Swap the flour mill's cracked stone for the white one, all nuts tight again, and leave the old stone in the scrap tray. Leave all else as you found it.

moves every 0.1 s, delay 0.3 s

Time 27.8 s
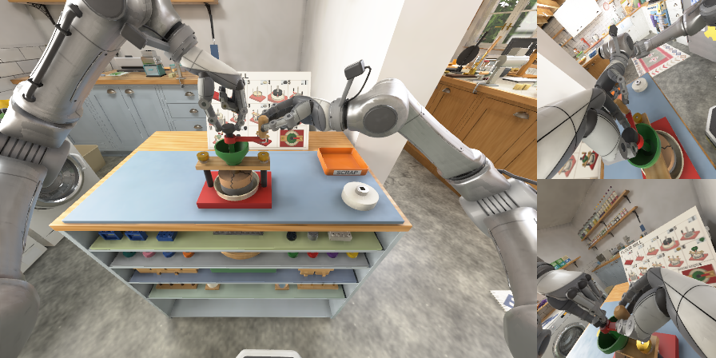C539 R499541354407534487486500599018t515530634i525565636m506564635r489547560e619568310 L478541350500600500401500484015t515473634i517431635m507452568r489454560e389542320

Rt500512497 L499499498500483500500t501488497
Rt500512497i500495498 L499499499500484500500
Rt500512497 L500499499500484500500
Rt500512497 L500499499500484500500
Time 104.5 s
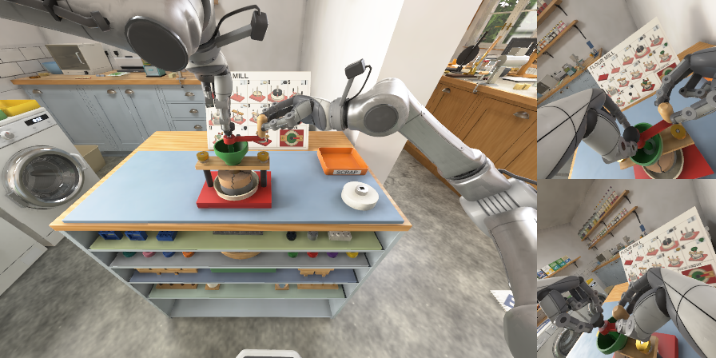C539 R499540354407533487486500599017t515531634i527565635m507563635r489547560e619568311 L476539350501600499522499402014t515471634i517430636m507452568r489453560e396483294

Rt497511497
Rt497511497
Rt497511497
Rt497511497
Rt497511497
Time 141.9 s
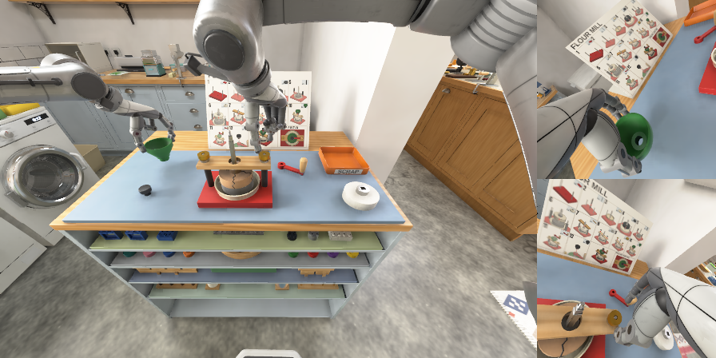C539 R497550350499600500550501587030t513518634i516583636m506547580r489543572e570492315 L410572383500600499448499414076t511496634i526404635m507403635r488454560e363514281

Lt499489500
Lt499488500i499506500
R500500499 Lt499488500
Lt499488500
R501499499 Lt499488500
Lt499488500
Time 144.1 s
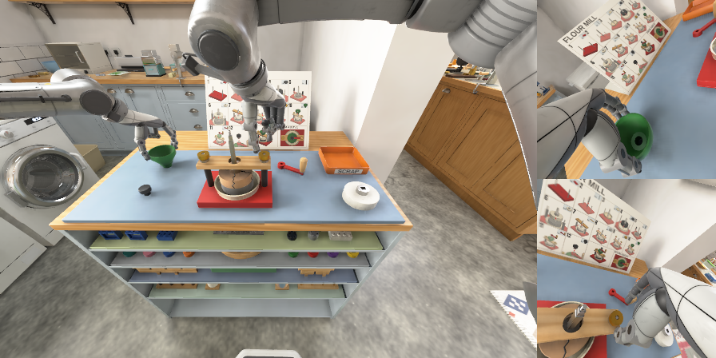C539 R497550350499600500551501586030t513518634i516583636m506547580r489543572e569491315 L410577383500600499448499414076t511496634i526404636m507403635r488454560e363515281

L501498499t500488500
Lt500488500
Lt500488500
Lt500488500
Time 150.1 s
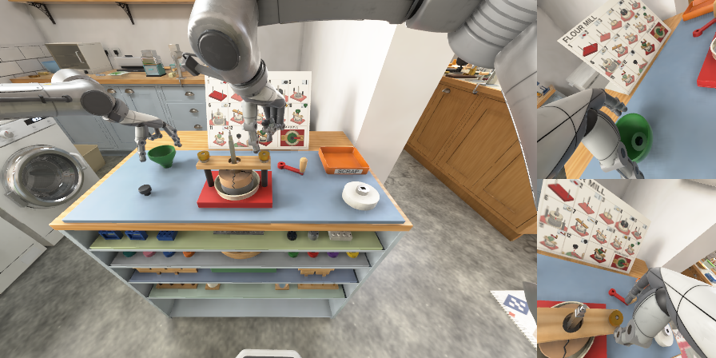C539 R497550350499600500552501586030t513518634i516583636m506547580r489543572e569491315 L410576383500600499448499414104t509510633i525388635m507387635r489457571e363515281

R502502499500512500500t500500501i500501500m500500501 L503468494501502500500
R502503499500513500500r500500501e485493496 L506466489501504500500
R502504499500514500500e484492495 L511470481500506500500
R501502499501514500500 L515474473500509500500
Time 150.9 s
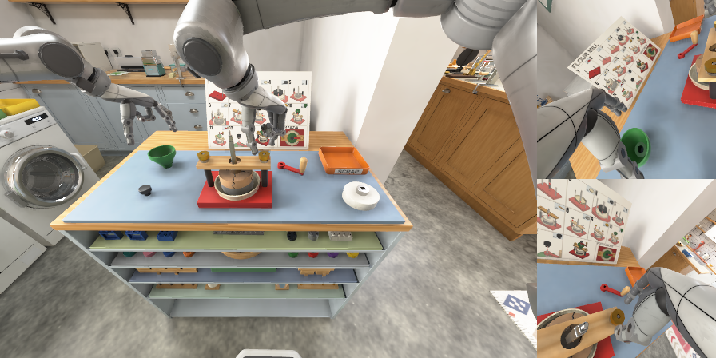C539 R498553350499600500576501565025t514522634i517580635m507547580r489543572e559486312 L416557373500600501438500422104t509510633i525388635m507387635r489457571e361511274

R502509500500513500500e484497497 L517485471499511499500
R501512499501511500500 L515487475499509499500
R501511499500507500500 L511491482499506500500
R501509500500504500500 L507494489500504500500
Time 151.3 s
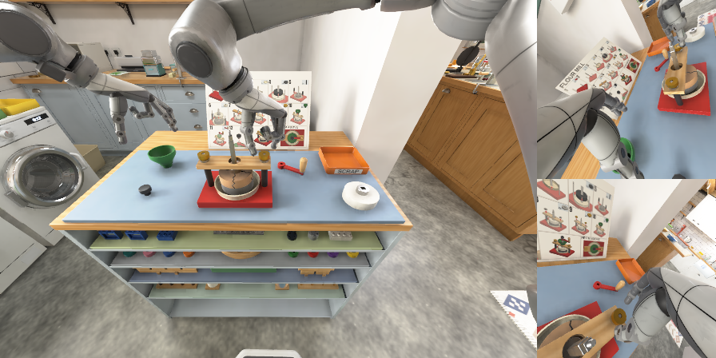C539 R498555350499600500588501548025t514522634i517580635m507547580r489543572e553484310 L423550360500600500427500432104t509510633i525388635m507387635r489457571e359510268

R502505500500502500500 L504496494
L502498497
hold
hold
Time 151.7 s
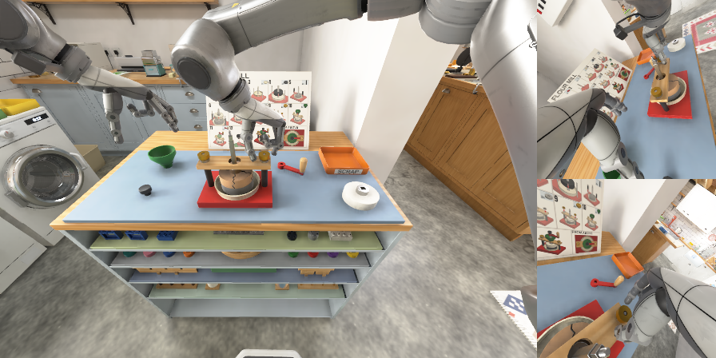C539 R498559351499600500591500541025t514522634i517580635m507547580r489543572e551485311 L426548355500600500422500437104t509510633i525388635m507387635r489457571e359510266

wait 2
R502499499
hold
R502499499
hold
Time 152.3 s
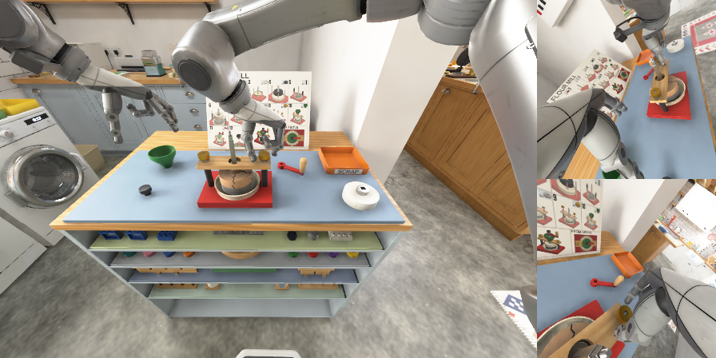C539 R498559351499600500591500541025t514522634i517580635m507547580r489543572e551485311 L426548355500600500422500437104t509510633i525388635m507387635r489457571e359510267

hold
R500499499t500503500i499499500
R499499500t501506500i500496500
hold
R500499499t501505500i500495500
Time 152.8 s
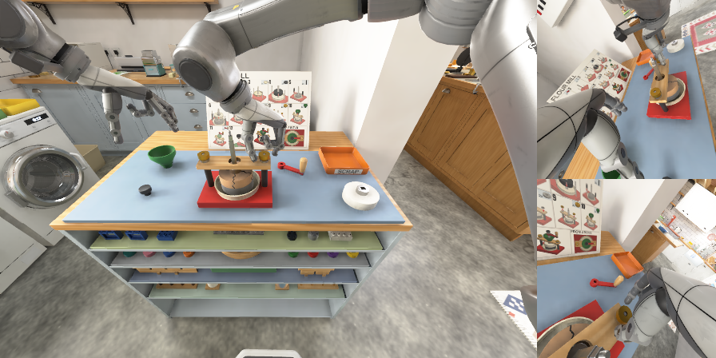C539 R498559351499600500591500541025t514522634i516580635m507547580r489543572e552485311 L426548355500600500422500437104t509510633i525388635m507387635r489457571e359510267

Rt501505500i500496500
Rt501505500i500496500
Rt501505500i500495500
Rt500499500i500495500
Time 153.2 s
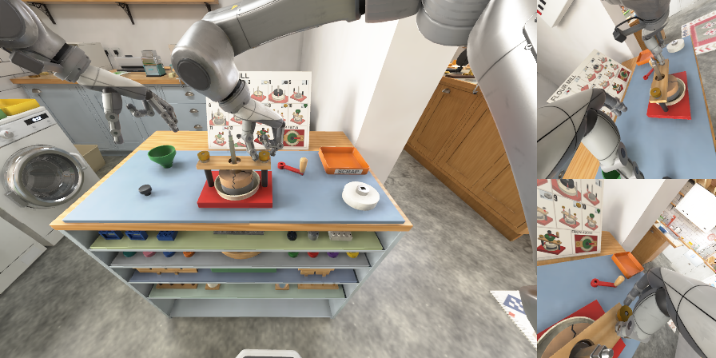C539 R497559351499600500591500541016t515529635i517575635m507547580r489543572e551486311 L426548355500600500422500437104t509510633i525388635m507387635r489457571e359510267

Ri500495500
Rt501509498i501494498m500500499r500500499
Rt502517496i502487496m500500497r500500497
Rt502523493i502481493m500500496
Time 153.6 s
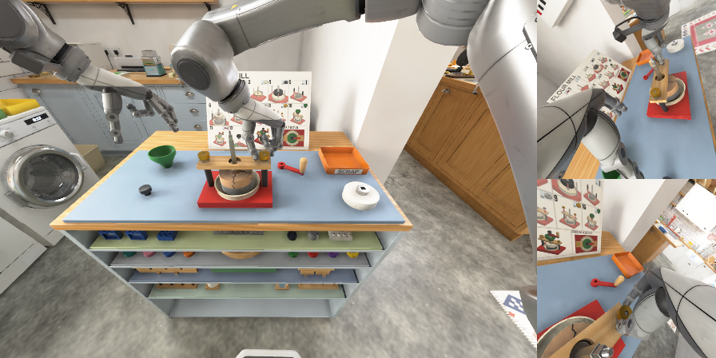C539 R498559351499600500591500541013t515529635i517572636m507547580r489543572e551486311 L426548355500600500422500437104t509510633i525388635m507387635r489457571e359510267

Rt502521493r500500497
Rt502521494i503481494m500500497r500500497
Rt501520494m500500497r500500497
Rt501521494m500500497r500500497
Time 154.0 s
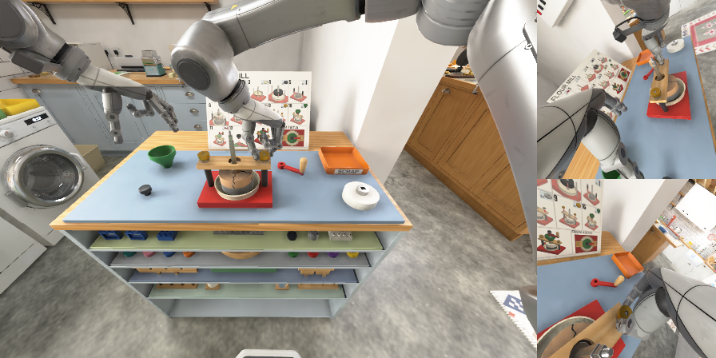C539 R497559351499600500591500541010t516532634i516570635m507547577r489543569e551486311 L426548355500600500422500437104t509510633i525388635m507387635r489457571e359510267

Rt502521494m500500497r500500497
Rt501521494m500500497r500501497
R501499499500498500500t501521493m500500497r500501497
R501499499500496500500t501521493m500500497
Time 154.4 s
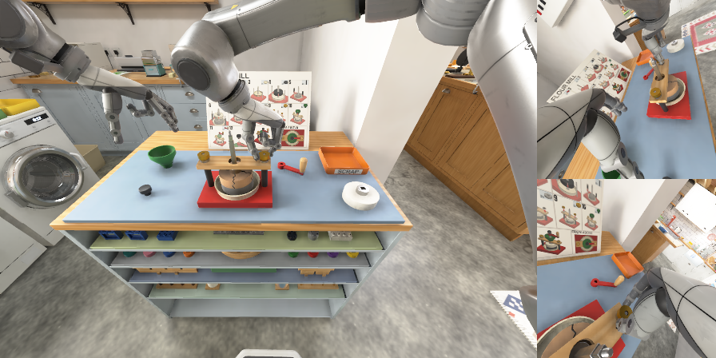C539 R497559351499600500591501541010t516532635i517570635m507547573r489543565e551486311 L426548355500600500422500437104t509510633i525388635m507387635r489457571e359510267

R501499499500496500500t501520493m500501497r500501498
R501499499500497500500t501520494
Rt501520494m500502499r500502499
R501499499500498500500t501520494
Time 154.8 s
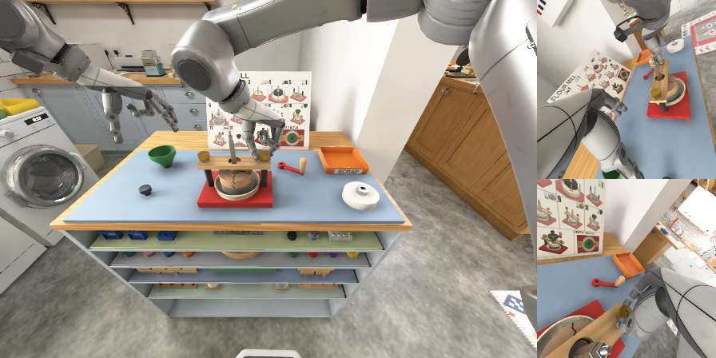C539 R497559351500600500589500545010t516532634i517571635m507547569r489545561e552485311 L426548355500600500422500437104t509510633i525388635m507387635r489457571e359510267

Rt501521493
R501499499500498501500t501521493
Rt501521494
R501499499501498500500t501520494
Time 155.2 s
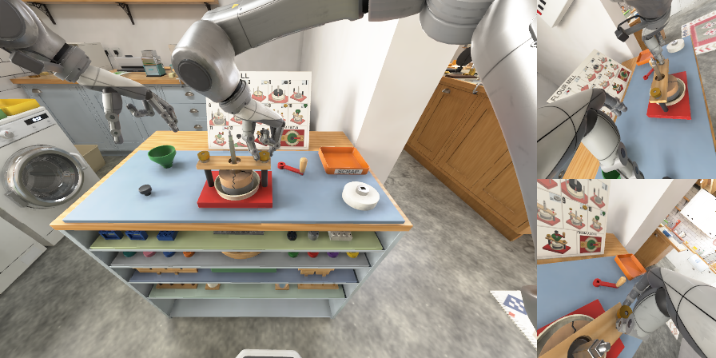C539 R497559351500600500588500547011t516532634i517570635m507549568r489546560e552485311 L426548355500600500422500437104t509510633i525388635m507387635r489457571e359510267

Rt501520494
R501499499500498500500t501521493
Rt501521493
R501499499500498500500t501521493
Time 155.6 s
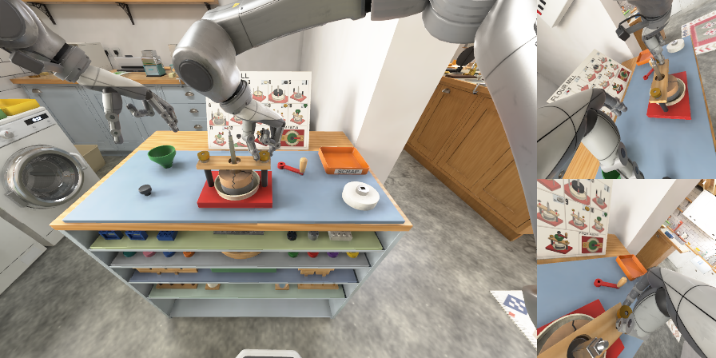C539 R497559351500600500587500549011t516532634i517571635m507549568r489547560e552485311 L426548355500600500422500437104t509510633i525388635m507387635r489457571e359510267

R501499498500498500500t501521493
R502500499500497500500t501520493
R502500499500496500500t501520494
R501499499500495500500t501520494
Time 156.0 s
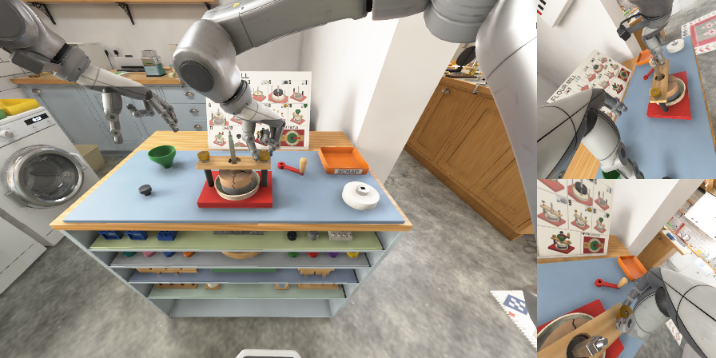C539 R497559351500600500586500551011t516533634i517571635m507549568r489547560e553485311 L426548355500600500422500437104t509510633i525388635m507387635r489457571e359510267

R501499499500495501500t501521494
R502499499500495501500t501520494
R502499499500495500500t501520494
R501500499500496500500t501521493
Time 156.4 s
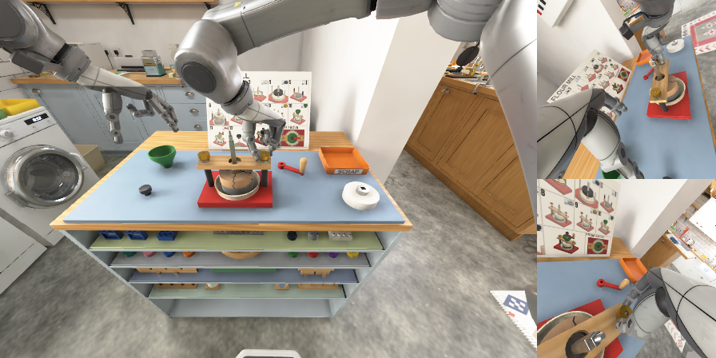C539 R497559351499600500583501556011t516532634i517571635m507549568r489547560e554485311 L426548355500600500422500437104t509510633i525388635m507387635r489457571e359510267

R501499499500496500500t501521493
R501499499500495500500t501521493
R501499499501496500500t501521493
R502499499501497500500t501521493
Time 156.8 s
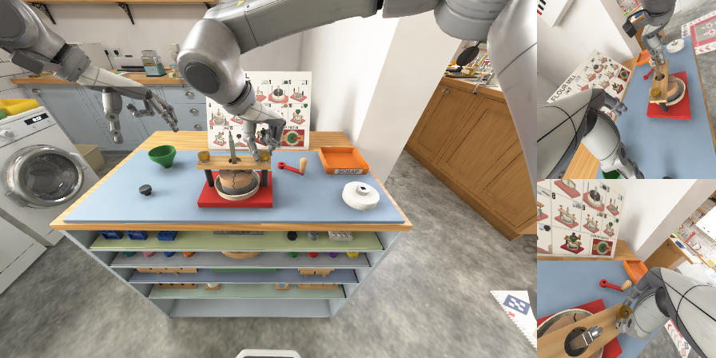C539 R497559351499600499579501561011t516532634i517570635m507549568r489547560e556484311 L426548355500600500422500437104t509510633i525388635m507387635r489457571e359510267

R502499499500498500500t501521493
Rt501521493
R502499499500499500500t501521493
R502499499500498500500t501521493
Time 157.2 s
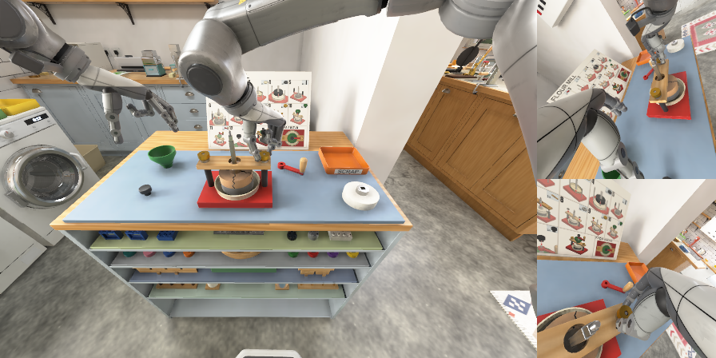C539 R497559351500600500576500565011t516532634i517570635m507549568r489547560e557484310 L426548355500600500422500437104t509510633i525388635m507387635r489457571e359510267

Rt501521493
R502499499500498501500t501521493
Rt501521493
R502499499500498500500t501521493
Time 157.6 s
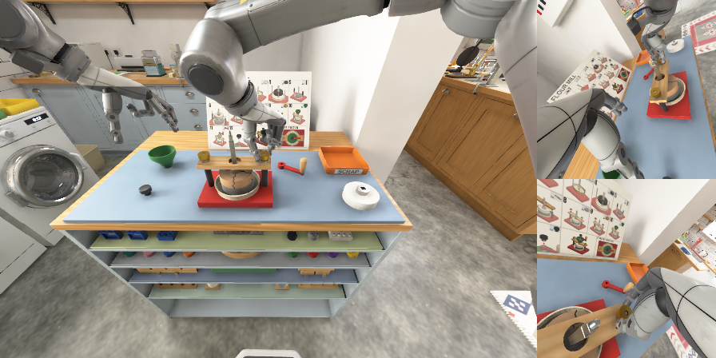C539 R498559351500600500575500566011t515532634i517570635m507549568r489547560e557484310 L426548355500600500422500437104t509510633i525388635m507387635r489457571e359510267

Rt501521493
R501499499500498500500t501521493
Rt501521493
Rt501521493
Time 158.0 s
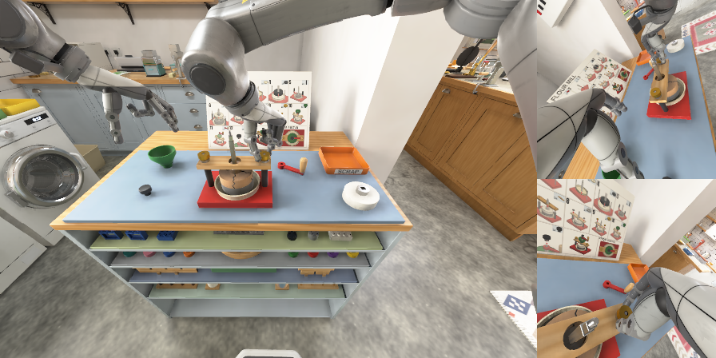C539 R498559351499600499573501568011t515532634i517570635m507549568r489547560e558484310 L426548355500600500422500437104t509510633i525388635m507387635r489457571e359510267

R502499499501499500500t501521493
Rt501521493
R502499499500499500500t501521493
Rt501521493
